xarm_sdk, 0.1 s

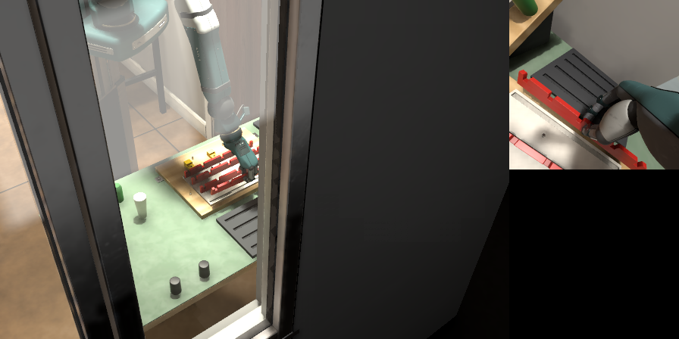R 565 -152 70, -12 18 -98, 85 -48 -19, 3, tips 15 37 124, 24 56 125, 6 55 125. Base. Camera 1104 -1374 1257, -29 69 -66, 92 39 1
arm.set_servo_cartesian([564.8, -152.2, 70.0, -168.7, -5.6, 59.2])
arm.set_gripper_position(31)
arm.move_thumb(15.4, 37.1, 124.1)
arm.move_index(23.7, 55.9, 125.2)
arm.move_middle(6.1, 55.3, 125.3)
base.move(0.0, 0.0, 0.0)

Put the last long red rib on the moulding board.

arm.set_servo_cartesian([553.7, -145.6, 54.0, -166.0, -5.2, 59.0])
arm.set_gripper_position(0)
arm.move_thumb(16.2, 47.4, 120.7)
arm.move_index(22.7, 51.5, 123.7)
arm.move_middle(5.7, 49.8, 122.7)
